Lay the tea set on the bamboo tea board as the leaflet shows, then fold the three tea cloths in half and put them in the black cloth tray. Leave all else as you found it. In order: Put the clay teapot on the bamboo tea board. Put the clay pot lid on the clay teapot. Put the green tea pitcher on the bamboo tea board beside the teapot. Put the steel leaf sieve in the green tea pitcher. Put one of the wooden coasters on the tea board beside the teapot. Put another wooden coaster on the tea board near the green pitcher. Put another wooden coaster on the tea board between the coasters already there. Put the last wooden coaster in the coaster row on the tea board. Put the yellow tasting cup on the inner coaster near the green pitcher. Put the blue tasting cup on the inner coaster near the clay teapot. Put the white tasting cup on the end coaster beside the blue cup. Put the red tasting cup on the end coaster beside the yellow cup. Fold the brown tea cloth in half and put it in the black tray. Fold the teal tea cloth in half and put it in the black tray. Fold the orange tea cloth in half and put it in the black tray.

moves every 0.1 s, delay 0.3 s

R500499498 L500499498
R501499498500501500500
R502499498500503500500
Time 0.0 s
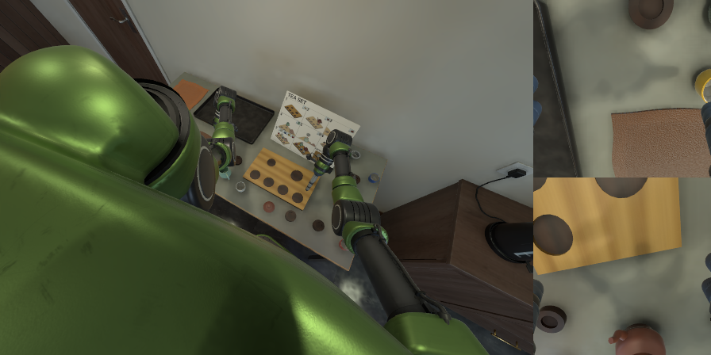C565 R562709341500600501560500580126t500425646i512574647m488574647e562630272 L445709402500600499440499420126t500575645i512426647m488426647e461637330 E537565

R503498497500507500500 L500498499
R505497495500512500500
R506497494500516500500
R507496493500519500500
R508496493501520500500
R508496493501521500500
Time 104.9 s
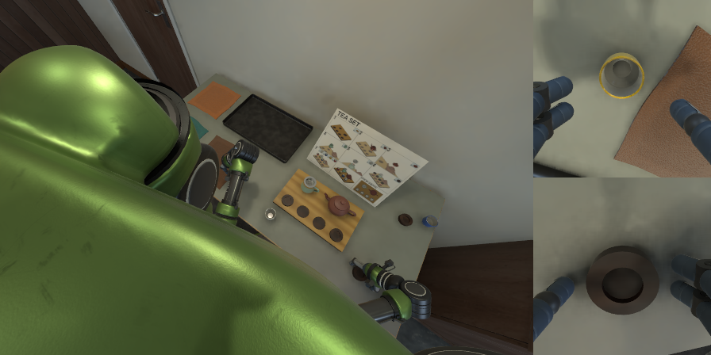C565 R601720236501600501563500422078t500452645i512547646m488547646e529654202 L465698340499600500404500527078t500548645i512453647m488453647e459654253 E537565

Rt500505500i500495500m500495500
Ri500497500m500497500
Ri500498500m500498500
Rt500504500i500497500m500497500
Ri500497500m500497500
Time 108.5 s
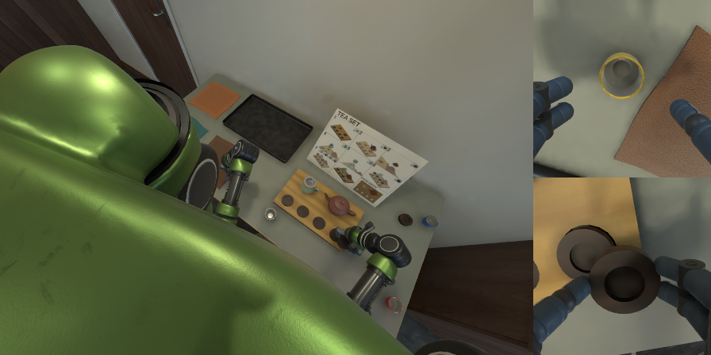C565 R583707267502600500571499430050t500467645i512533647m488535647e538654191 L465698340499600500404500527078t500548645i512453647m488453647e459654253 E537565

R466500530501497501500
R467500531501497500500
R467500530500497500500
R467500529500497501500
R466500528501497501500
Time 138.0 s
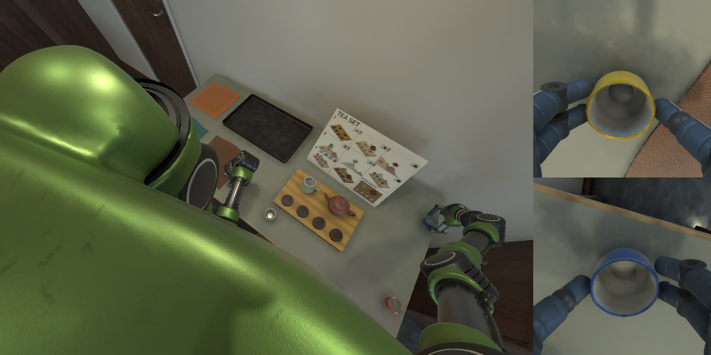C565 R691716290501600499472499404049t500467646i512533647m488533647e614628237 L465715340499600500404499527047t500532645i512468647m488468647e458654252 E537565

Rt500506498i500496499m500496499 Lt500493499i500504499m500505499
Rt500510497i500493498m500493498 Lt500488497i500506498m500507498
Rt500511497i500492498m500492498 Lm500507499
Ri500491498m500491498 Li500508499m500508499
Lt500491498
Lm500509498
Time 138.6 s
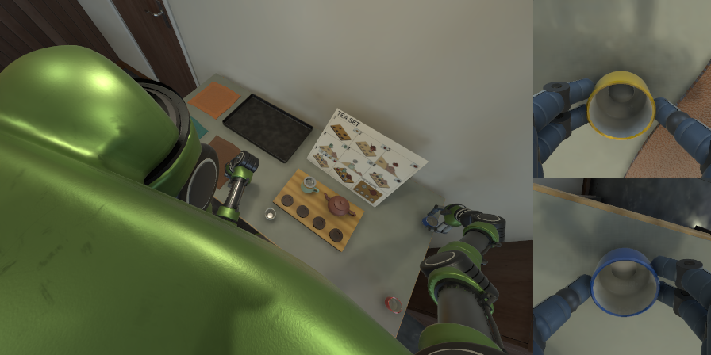C565 R691716290501600499472499404044t500470645i512531647m488531647e614628237 L465715340499600500404499527043t500531645i512470647m488470646e458654252 E537565

Li500509498
hold
hold
R498497500 L500496500500501500500
R498494500 L500491500
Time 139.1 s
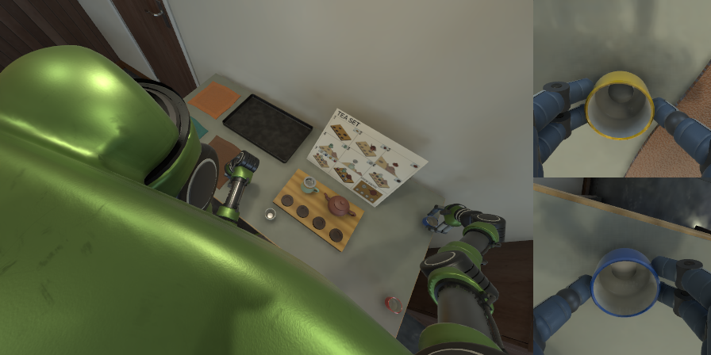C565 R691716290501600499472499404043t500471645i512531647m488531646e614628237 L465715340499600500404499527043t500530645i512470647m488470647e458654252 E537565

R497490500 L502483500500502500500
R497486499500499499500 L504476499500503500500
R495482498 L509472499500505500500
R493478497 L515472498500507499500
R488477495500498500500 L525478496500510499500
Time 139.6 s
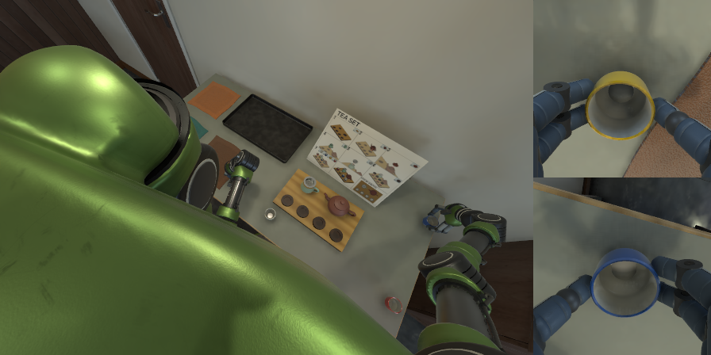C565 R691714290501600499472499404043t500471645i512531647m488531646e613629237 L465713340499600500404499529042t500530645i512470647m488470646e458654252 E537565

R483480493500496500500 L533485495500513499500
R477485492500495500500 L539491493500515500500
R474488491500494500500 L541493491500516500500
R470491490500494500500 L542494490500516500500
R469493489500493500500 L542495490499516499500
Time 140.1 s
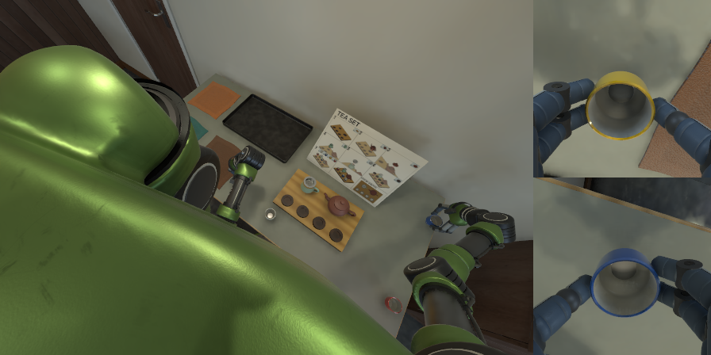C565 R687706289501600499475500403043t500471645i512531647m488531646e606635234 L473703339500600500408500539042t500530645i512470647m488470646e455654252 E537565

R468494488500493500500 L542495490499516499500
R468494488500493501500 L541496488499516499500
R468495488500493501500 L540496485500516499500
R468496489500493501500 L538497481500516499500
R468496489500493500500 L536498477500516499500
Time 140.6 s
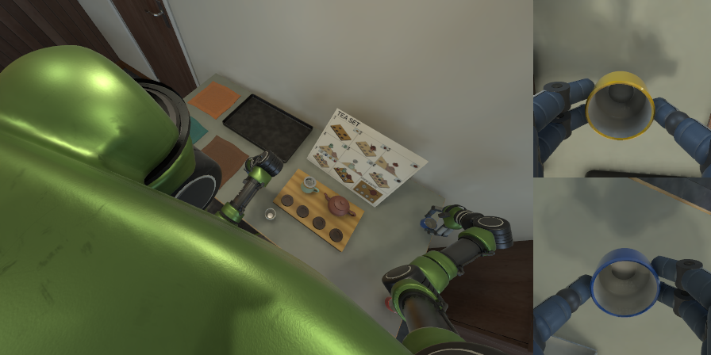C565 R676703285502600500484500401043t500471645i512531647m488531646e595644228 L491701335499600500419499559042t500530645i512470647m488470646e451654258 E537565

R468496489500493500500 L536499474500515499500
R468495489500493500500 L536500473499515499500
R468495489500493501500 L537500473499515499500
R468495490500493501500 L537500474499515499500
R467495490500493501500 L537499474500515499500
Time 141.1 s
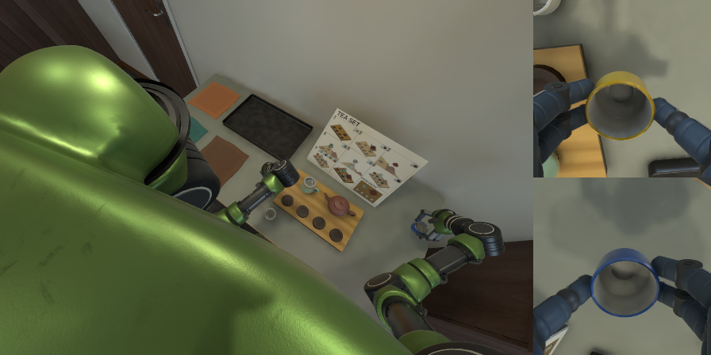C565 R663701280502600500494500400043t500471645i512531647m488531646e584650223 L507700327499600501435499576042t500530645i512470647m488470646e449655263 E537565

R467495489500493500500 L537499474500515499500
R467494489500493500500 L537499474500515499500
R467494489500493500500 L536500474499515500500
R468494489499493500500 L536499475499515500500
R469495489499493500500 L535501475499515500500
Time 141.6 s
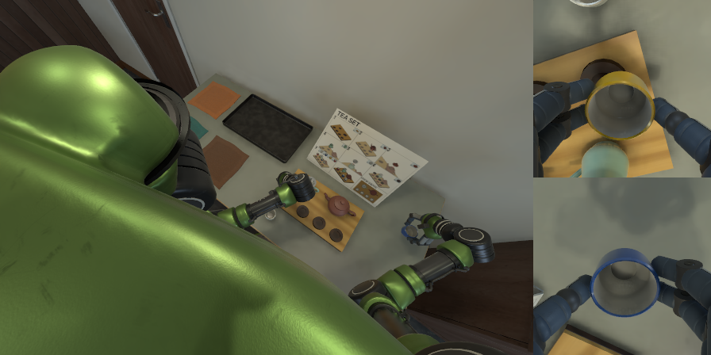C565 R650699276502600500504500400043t500471645i512531647m488531646e574654218 L523700317499600501453499588042t500530645i512470647m488470646e452656269 E537565

R471496490500493500500 L533503475499514499500
R475497491500495501500 L527509478500512499500
R479497493500496501500 L520513481500509499500
R486497495 L512514487
R491497497500498500500 L507511492499503499500
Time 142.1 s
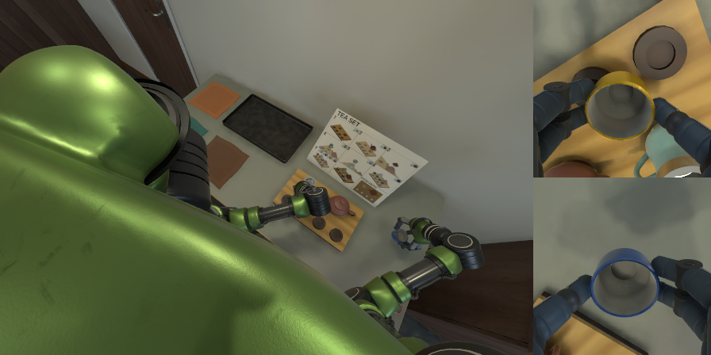C565 R637697271502600500514500401043t500471645i512531647m488531646e563656213 L538700306499600500473499596042t500530645i512470647m488470646e459657273 E537565

R495498499
hold
hold
R499499499
hold
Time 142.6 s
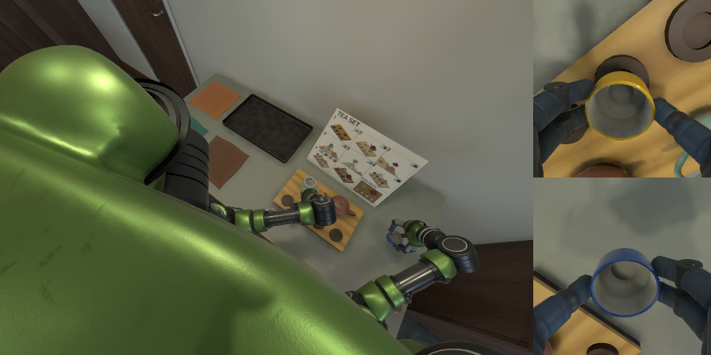C565 R631697269502600500518500402043t500471645i512531647m488531646e559656211 L544705301500600500481500598042t500530645i512470647m488470646e462657274 E537565

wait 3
L498500501
L497501501
L497501501
L498502500
L499503500
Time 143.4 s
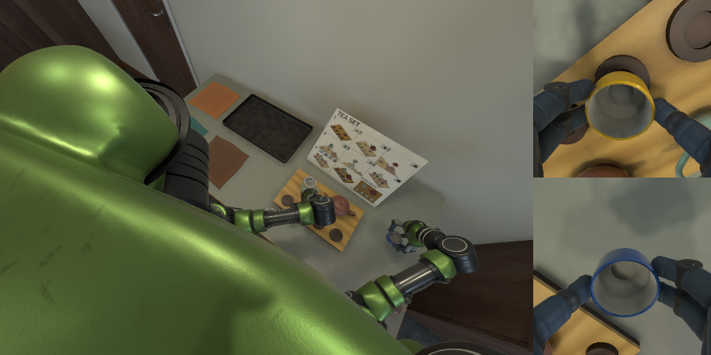C565 R631697269502600500518500402043t500471645i512531647m488531646e559656211 L544705301500600500481500598042t500530645i512470647m488470646e462657274 E537565

L499504500
L499504500
L499503500
L498503500
L498503500
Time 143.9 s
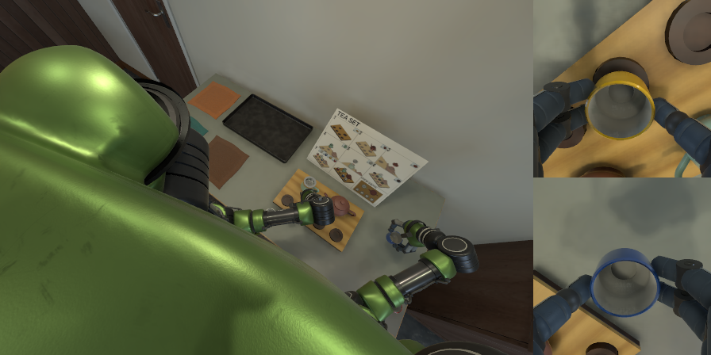C565 R631697269502600500518500402043t500471645i512531647m488531646e559656211 L544706302500600500481500598042t500530645i512470647m488470646e461657274 E537565

hold
L499502499
hold
L500501499
L500501499
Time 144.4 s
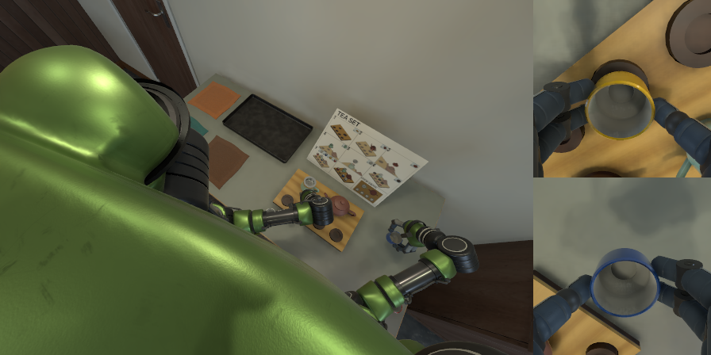C565 R631697269502600500518500402043t500471645i512531647m488531646e559656211 L544708302500600500481500598042t500530645i512470647m488470646e461657274 E537565

L499501500
L499501500
hold
L499501500
hold
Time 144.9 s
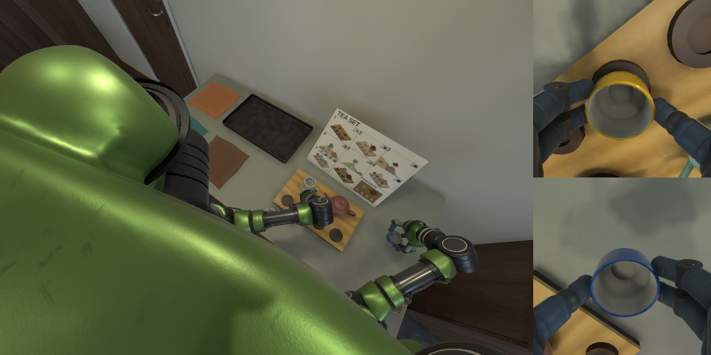C565 R631697269502600500518500402043t500471645i512531647m488531646e559656211 L544709302500600500481500598042t500530645i512470647m488470646e461657274 E537565

L500502499
L499499500
hold
L499499500
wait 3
Lt500495499i500504499m500504499
Lt500499500i500501500m500501500
Lt500501500i500498500m500498500
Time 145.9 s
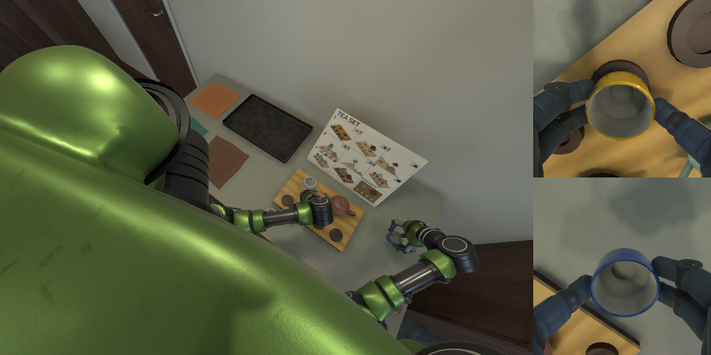C565 R631697269502600500518500402043t500471645i512531647m488531646e559656211 L544709302500600500481500598044t500531645i512470646m488470646e461657274 E537565

Lt500503500i500497500m500497500
Li500497500m500497500
Lt500502500
hold
Lt500501500i500499500
Lt500505500i500495500m500495500
L499499500
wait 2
L499499499t500505500i500495500m500495500
L499498499i500495500
L499497499
L499494499
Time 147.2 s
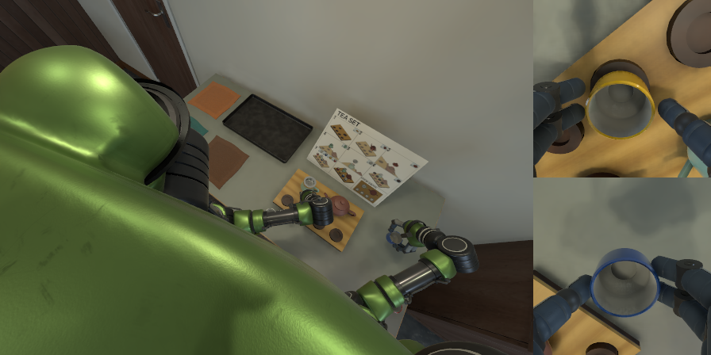C565 R631697269502600500518500402043t500471645i512531647m488531646e559656211 L544708302500600500481500598059t500538645i512463646m488462646e461657274 E537565

L499490499
L499485499
L499480500
L500476500
L500479500
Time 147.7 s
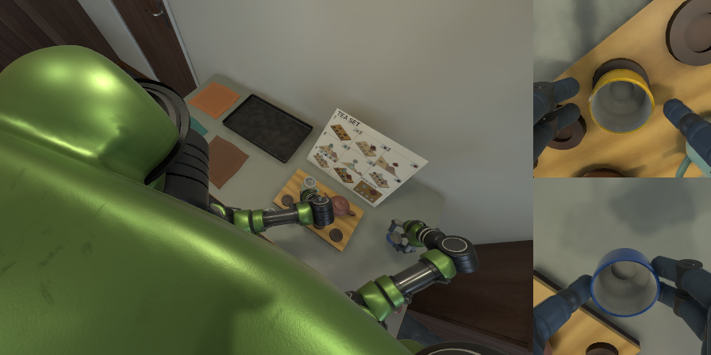C565 R631697269502600500518500402043t500471645i512531647m488531646e559656211 L544706301500600500481500598067t500543645i512458646m488458646e461657274 E537565

L499486500
hold
hold
hold
R495499499 L498500499
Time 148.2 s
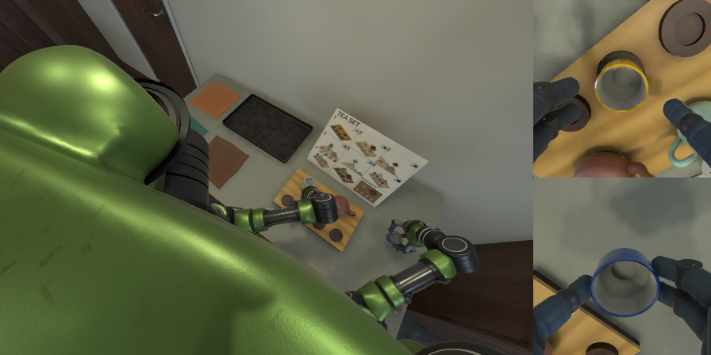C565 R631697269502600500518500402043t500471645i512531647m488531646e559656211 L544699302500600500481500598067t500543645i512458646m488458646e462657274 E537565

R490499499500499500500 L496500499t500501500i500499500m500499500
R480500499500497500500 L491500499
R470501500500496500500 L486500499501501500500t500502500
R463501501500495500500 L480500498i500499500m500499500
R459500501500495500500 L476500498t500502500i500498500m500498500
R458499501500494500500 L472501497500501501500
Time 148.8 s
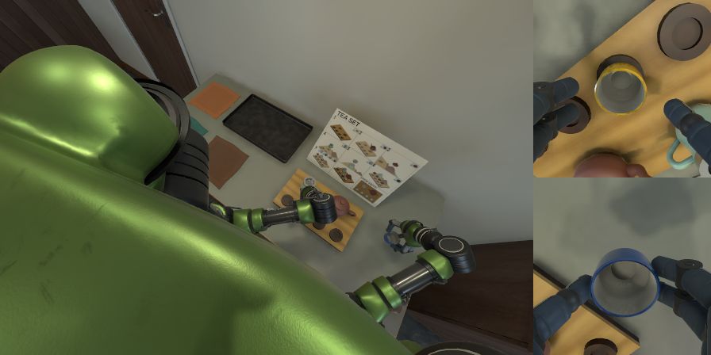C565 R627697269502600500520500402043t500471645i512531647m488531646e557657210 L542699301500600500481500598068t500543645i512458646m488458646e461657274 E537565

R458500500500494501500 L470501497t500502500i500498500m500498500
R458501500500494501500 L469501497
R458501500500494501500 L468500497500501500500i500498500m500498500
R458501499500494500500 L468500497500502500500
R457501499500495500500 L468500496t500502500i500498500m500498500
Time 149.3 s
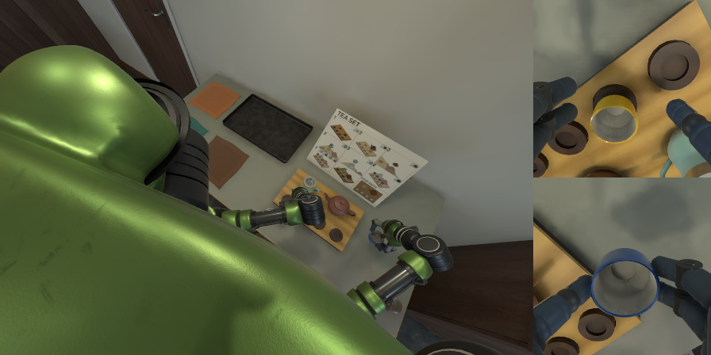C565 R611697270502600500528499404043t500471645i512531647m488531646e547657204 L532699301499600500483499599072t500546645i512456646m488456646e452656273 E537565

R457501501500495500500 L468501496
R458500504500495501500 L469501496500501500500i500498500m500498500
R461501510500496501500 L470502497
R463501515500496501500 L471503497t500502500i500498500m500498500
R465501520 L474508497501501500500
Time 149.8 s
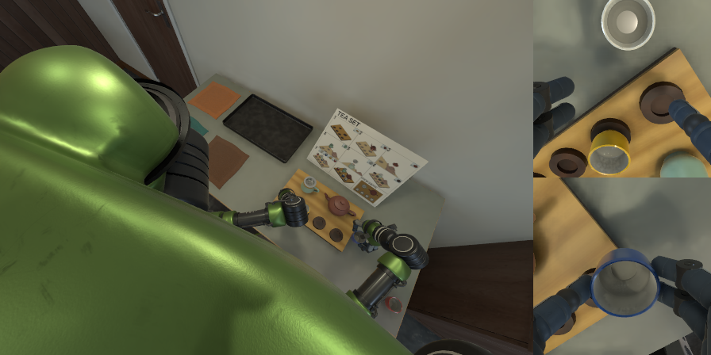C565 R594698270502600500535499406043t500471645i512531647m488531646e539655195 L519699299499600500485500599076t500547645i512454646m488454646e439653271 E537565

R465501523501497500500 L477513497
R465501524501497500500 L482519497
R465501524501497500500 L487524497
R466503523 L492527498
R468505522501498501500 L496526498
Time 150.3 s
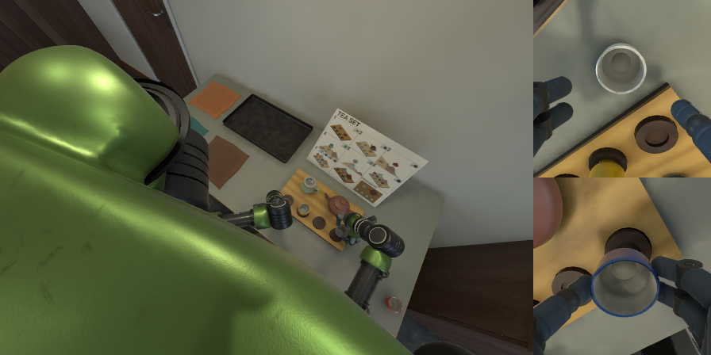C565 R579698277502600499540499408043t500471645i512531647m488531646e541654188 L509702298499600501486499599080t500549645i512452646m488452646e426649269 E537565

R473511519501498501500 L498522499
R479516515 L499518499
R486518509 L499512499
R492515505 L500508499
R496509502
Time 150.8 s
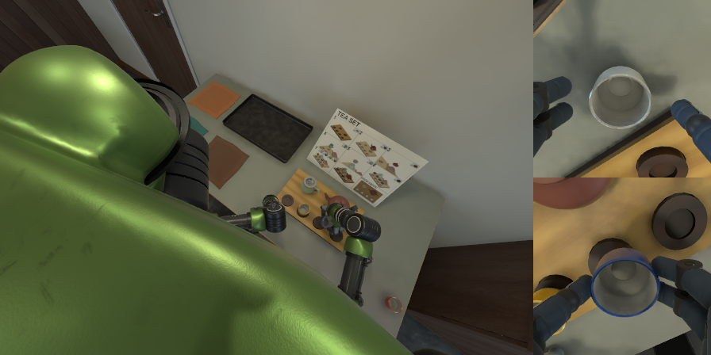C565 R565701287501600500543499410043t500471645i512531647m488531646e547655189 L506713298499600501486499599080t500549645i512452646m488452646e423647269 E537565

hold
hold
R500500499
L499500500
hold
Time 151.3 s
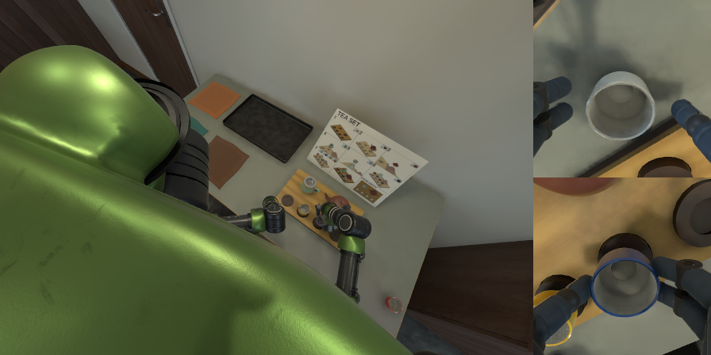C565 R562706289501600500543500410043t500471645i512531646m488531646e548655189 L506715298499600501486499599080t500549645i512452646m488452646e424647269 E537565

hold
hold
R501500499
hold
hold
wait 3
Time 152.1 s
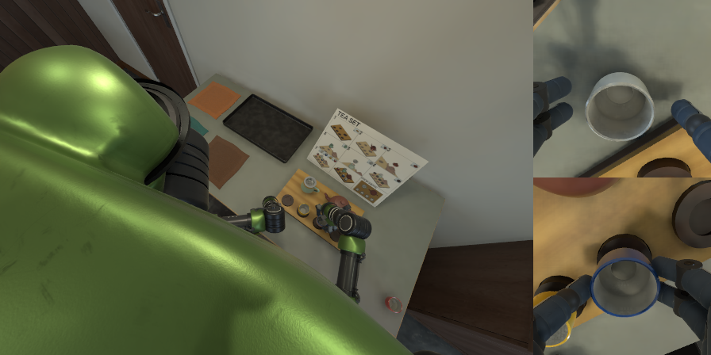C565 R563706288501600500543500410043t500471645i512531647m488531646e548655189 L506715298499600501486499599080t500549645i512452646m488452646e424647269 E537565

R499501499
hold
R499502498
R500503499
R500504499
R500504500
R500504500
hold
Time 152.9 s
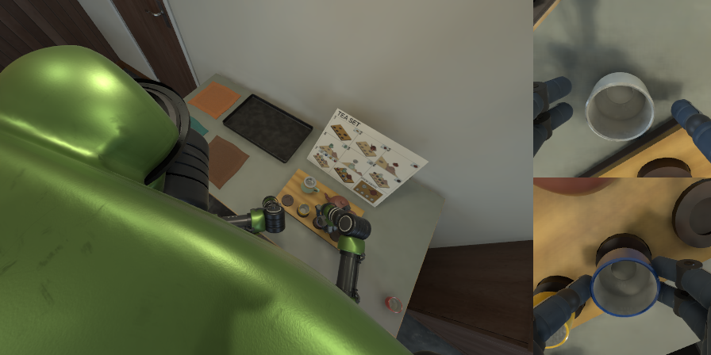C565 R563707288501600500543500410043t500471645i512531647m488531646e548655189 L506715298499600501486499599080t500549645i512452646m488452646e424647269 E537565

hold
R500501499
hold
R499501499
R499501499t500509498i500491498
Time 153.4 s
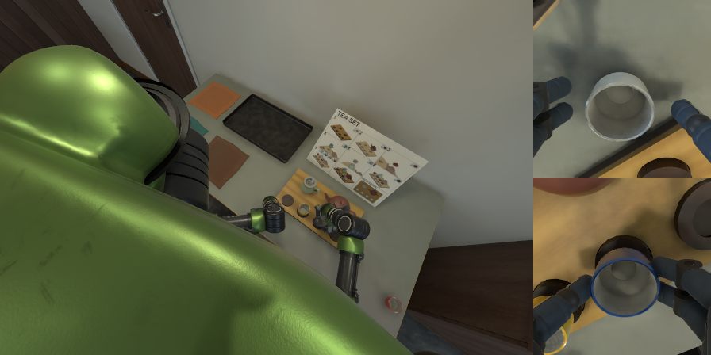C565 R563708288501600500543500410043t500471645i512531647m488531646e548655189 L506715298499600501486499599080t500549645i512452646m488452646e424647269 E537565

hold
R500501499
R500502499
hold
R500502500
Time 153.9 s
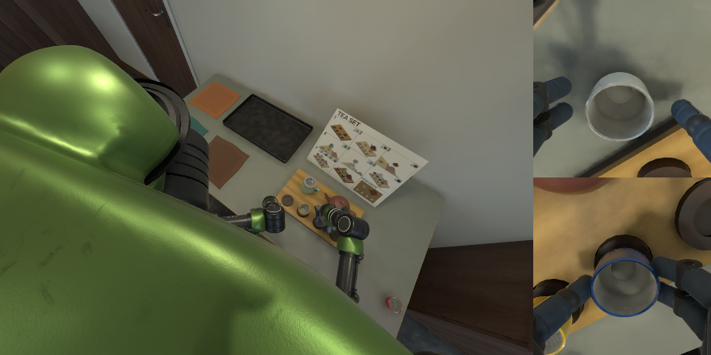C565 R562709288501600500543500410043t500471645i512531646m488530646e548655188 L506715298499600501486499599080t500549645i512452646m488452646e424647269 E537565

R500500500
hold
hold
hold
hold
hold
